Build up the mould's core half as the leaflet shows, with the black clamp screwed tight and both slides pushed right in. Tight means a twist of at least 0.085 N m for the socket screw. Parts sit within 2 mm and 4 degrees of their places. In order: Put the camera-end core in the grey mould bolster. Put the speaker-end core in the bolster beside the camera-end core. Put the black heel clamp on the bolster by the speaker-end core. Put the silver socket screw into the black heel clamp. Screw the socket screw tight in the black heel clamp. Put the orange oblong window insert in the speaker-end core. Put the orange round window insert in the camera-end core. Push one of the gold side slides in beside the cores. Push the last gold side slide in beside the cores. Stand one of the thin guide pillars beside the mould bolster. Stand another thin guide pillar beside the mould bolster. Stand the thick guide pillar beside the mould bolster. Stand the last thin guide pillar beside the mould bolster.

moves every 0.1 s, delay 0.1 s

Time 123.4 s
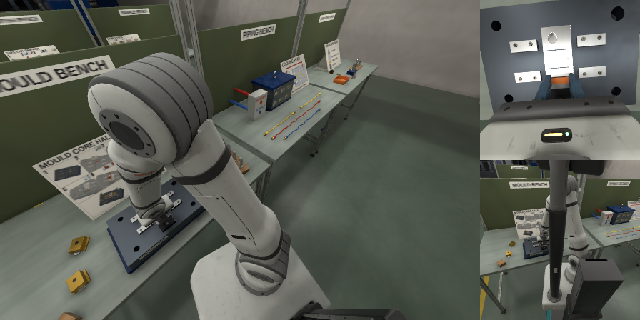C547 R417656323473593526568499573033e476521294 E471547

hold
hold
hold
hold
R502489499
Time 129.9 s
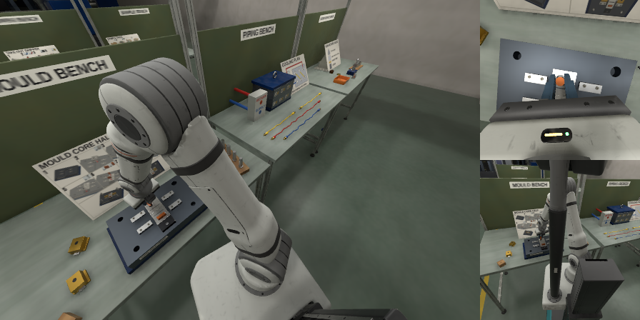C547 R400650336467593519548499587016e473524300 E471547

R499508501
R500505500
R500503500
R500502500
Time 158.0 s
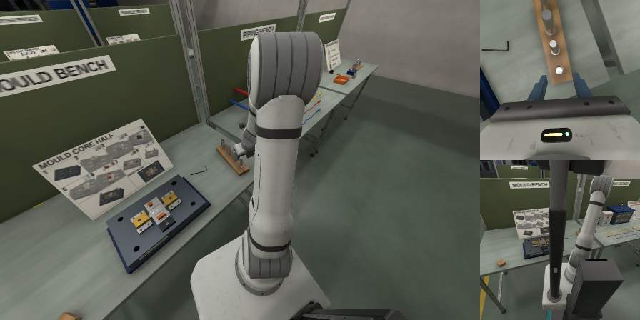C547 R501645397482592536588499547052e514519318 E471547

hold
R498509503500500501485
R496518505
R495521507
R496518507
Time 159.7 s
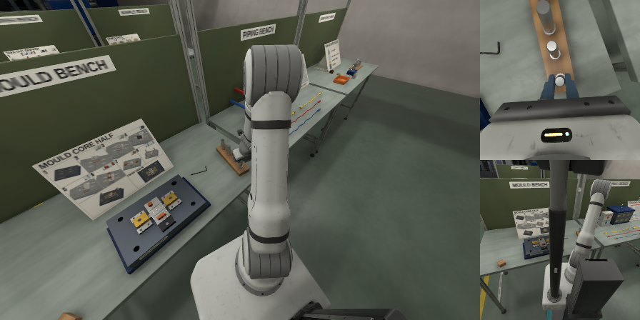C547 R499657401481592536588500547019e512525330 E471547

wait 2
R500490500
R499480499
R495472496500499500500
R488468492500498500500
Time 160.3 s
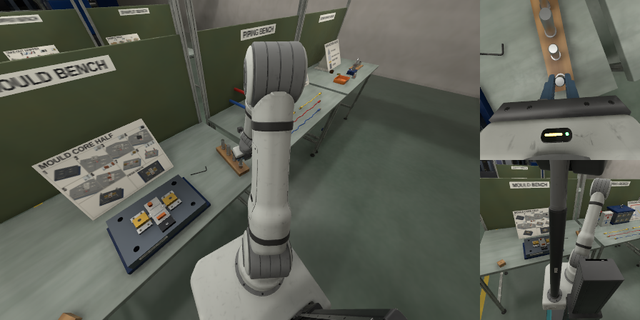C547 R498651401481592535588500547019e513523327 E471547

R475468485499495499500
R463471477499493499500
R456477472499492499500
R455482471499491500500
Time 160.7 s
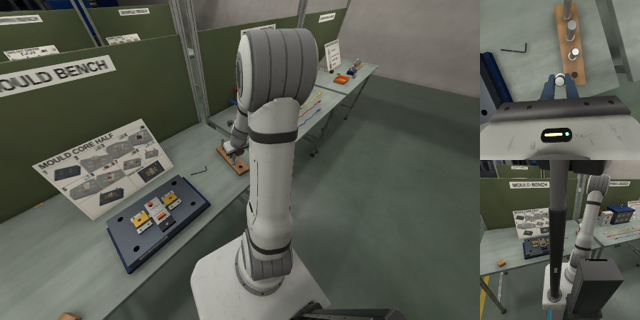C547 R487639394480592533584499554019e510518314 E471547

R454486470499490500500
R452488470499490500500
R452490469499491500500
R452491469499491500500
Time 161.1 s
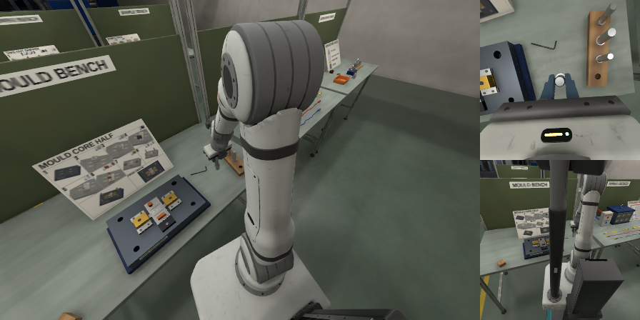C547 R467633381477593529576499565019e507515303 E471547

R452492469499490500500
R451493470499490501500
R451495469499490501500
R451497469500490500500
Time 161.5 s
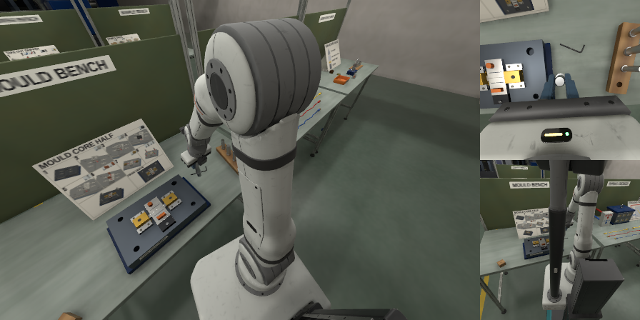C547 R447630368473593525567499575019e504514298 E471547

R451497469500490500500
R451498469499490501500
R451499469499491501500
R451500469500491501500
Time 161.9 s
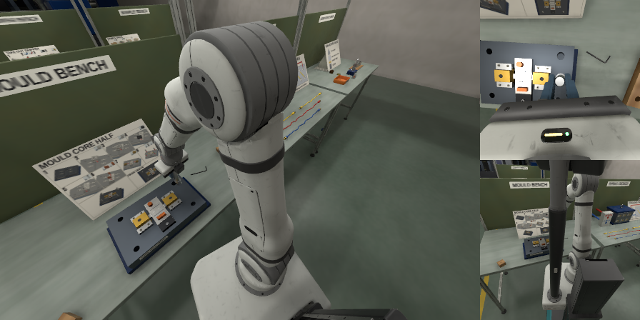C547 R427630355470593521556499583019e499515296 E471547

R451501469500490501500
R451502469499490501500
R451503469500490501500
R451505469500490501500
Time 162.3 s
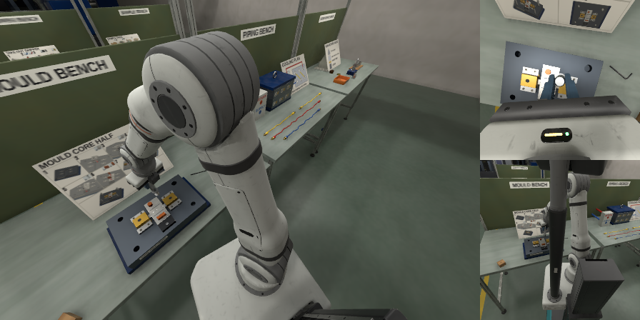C547 R406630342467593517544499590019e489517296 E471547

R452506469500490502500
R452508470500491502500
R452512471500491502500
R455516472500491501500
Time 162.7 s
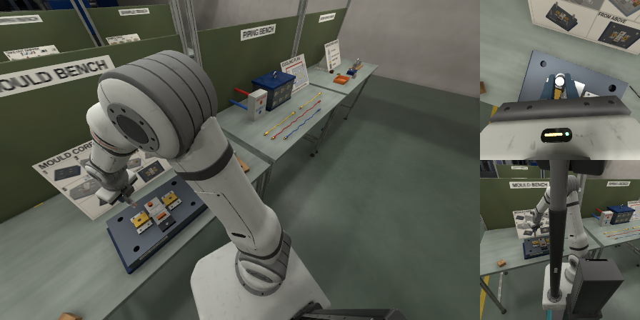C547 R386633329464592513531499595019e477521295 E471547

R467519479500493501500
R479519486500496501500
R491513494500498501500
R497505498
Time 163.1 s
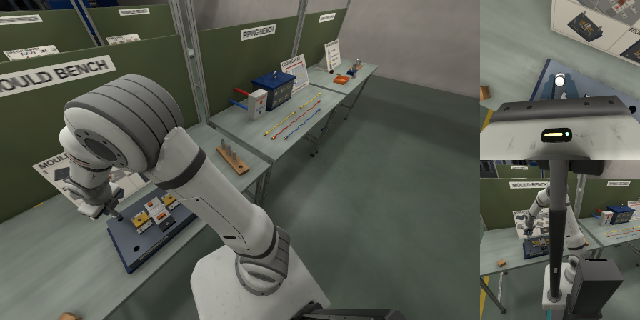C547 R374641321462592510523499597019e465527295 E471547

hold
hold
hold
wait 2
R499503500
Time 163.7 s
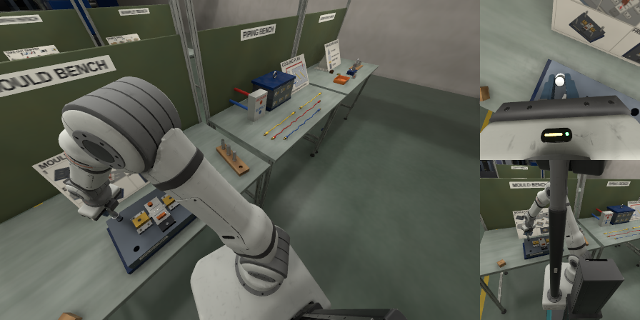C547 R374641321462592510523499597019e464528295 E471547

R499507500499500501500
R499508500
R500508501
R501510500
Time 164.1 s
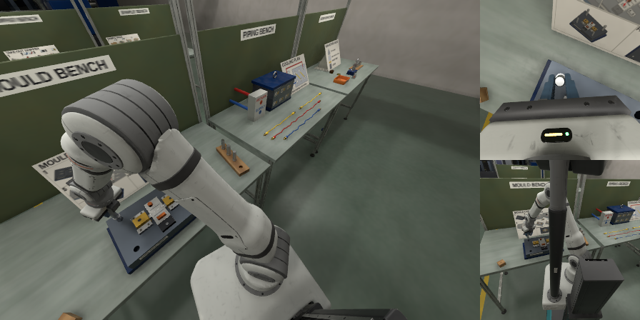C547 R373644321461592509523500597019e463529296 E471547

R500512500
R500509500
R500507500
R500504500
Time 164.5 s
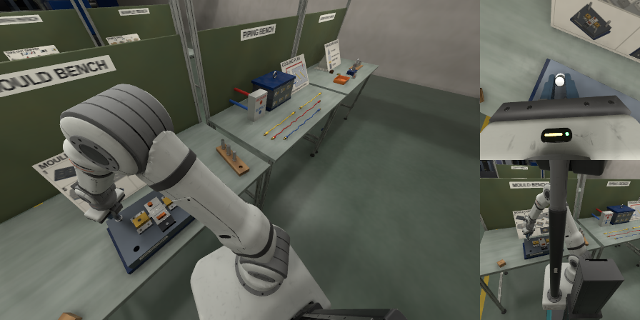C547 R373649321461592509523500597019e460530296 E471547

hold
hold
R500501500500500500512
hold
hold
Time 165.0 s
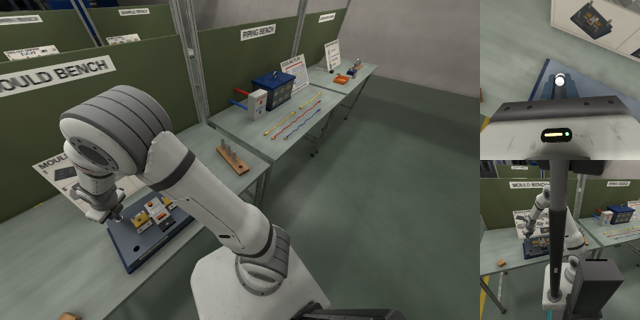C547 R373649321461592509523500597019e459531297 E471547

hold
hold
hold
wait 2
R504490499
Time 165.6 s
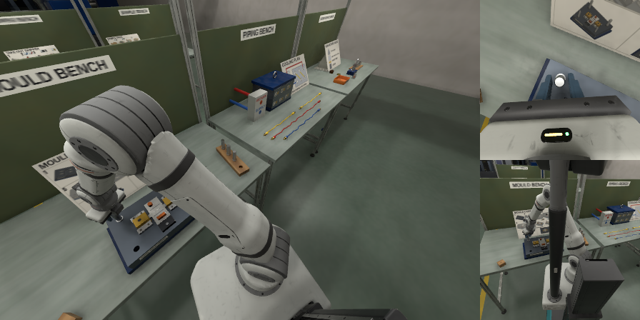C547 R373650321461592509523500597031e459531297 E471547

R509481498
R513475499500501500500
R517475502500502500500
R527477512500505499500
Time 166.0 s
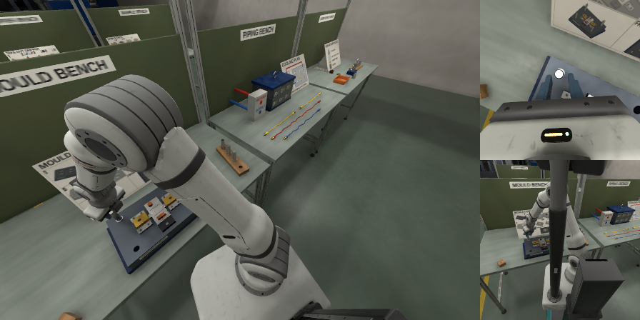C547 R377642321461592509523500597031e465527295 E471547

R538480521500509499500
R545485527499511499500
R546489530499512499500
R545492532500512499500
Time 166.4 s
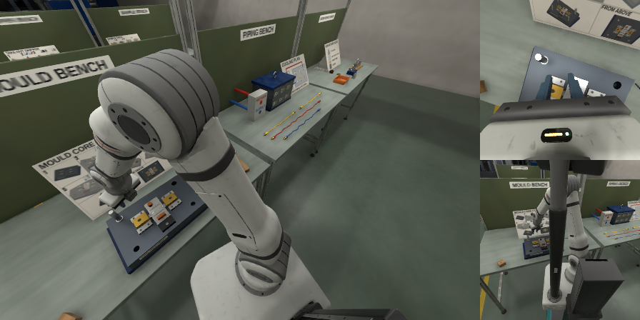C547 R393634330463592513536501593031e478521295 E471547

R545494532500512499500
R545496533500513499500
R545497533500513499500
R545498534500513499500
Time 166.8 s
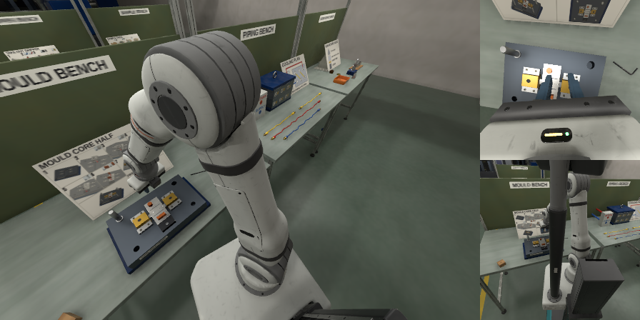C547 R412632343467592519552501585031e490517296 E471547

R545499534500513499500
R545500534500513499500
R544500534501514499500
R544501535501514499500
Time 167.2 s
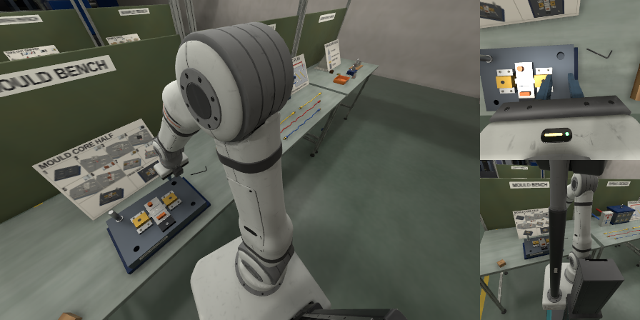C547 R431631357472593525567501574031e498515296 E471547

R545502535500513499500
R545502536500513499500
R545503536501513499500
R544504535501513499500
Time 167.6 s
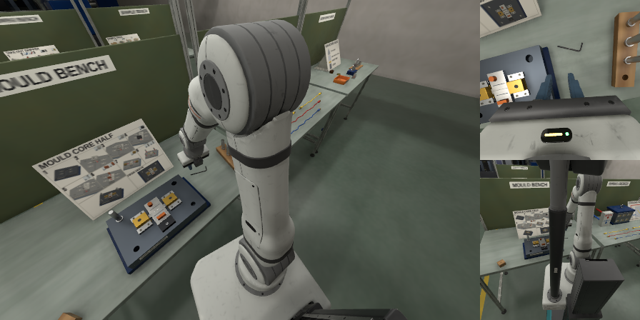C547 R450632372477593529580500560031e502515299 E471547

R544505535500513499500
R544506536500514499500
R543507537501513499500
R543509537501513500500
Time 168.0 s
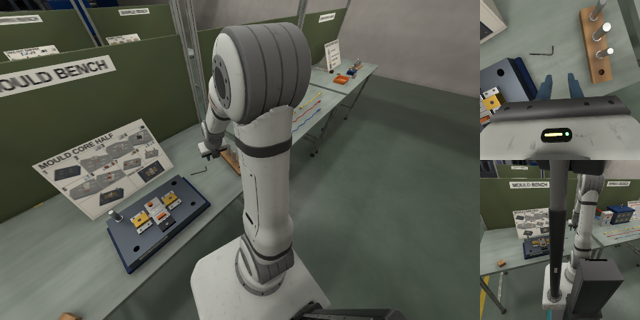C547 R468634387484593533590500544031e504516305 E471547

R542511537501513500500
R540514537502512500500
R536517536502511500500
R527519529501508500500
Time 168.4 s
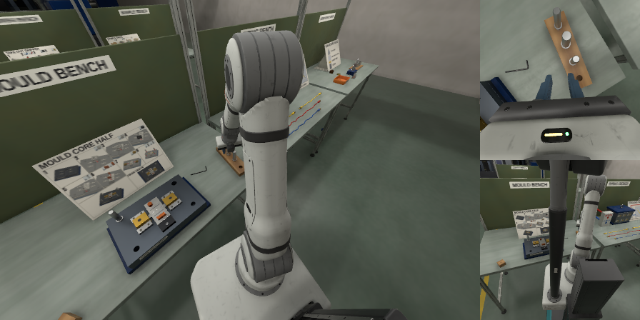C547 R485639402489592537596500527031e506519315 E471547

R516518521501505500500
R507511511501503500500
hold
hold
